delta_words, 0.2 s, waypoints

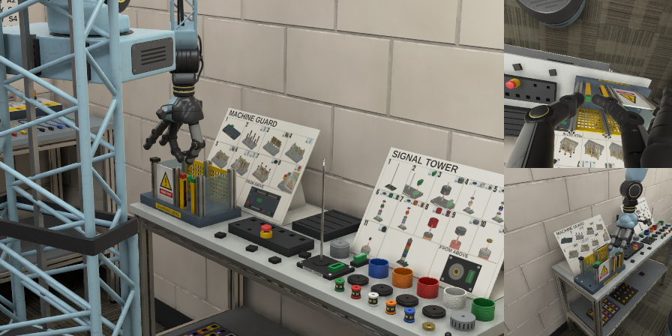R -188 592 2186, -1 100 2, -75 -2 67, 12, tips 0 -19 175, 30 124 157, 0 17 178, -30 124 157. Camera 802, 0 28 96, 100 0 0

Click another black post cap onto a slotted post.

R right 42 down 8 near 49 tipnear 1 ccw 3 open 1t500500500i500500501m500500500r500500500
